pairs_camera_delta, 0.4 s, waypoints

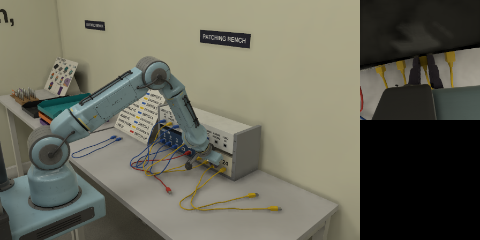R 140 188 1412, 43 66 62, 65 25 -72, 14. Base. Camera 1446, 0 -94 -33

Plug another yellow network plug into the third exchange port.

position x=-3 y=-1 z=-1 grip=+15
